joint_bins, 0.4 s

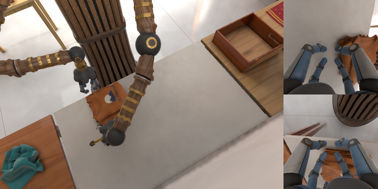R joints 69 56 -147 134 21 -90 35, 290 -196 845, 9 -13 -99, 60 80 -5, 45, tips 0 -32 179, 32 0 179, 0 32 179, -32 0 179. L joints -6 55 -80 42 85 -79 94, 613 -156 825, -40 -18 -90, -54 -74 39, 45, tips 0 32 179, 32 0 179, 0 -32 179, -32 0 179. Torso joints 512. Base. Camera 944 -10 1855, -42 9 -90, 36 93 -7

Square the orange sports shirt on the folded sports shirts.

128 128 128 128 128 128 128 59 128 128 128 128 128 128 128 128 128 128 128 128 128 128 127 128 129 128 128 58 128 128 128 128 128 128 128 128 128 128 128 128 124 128 128 128
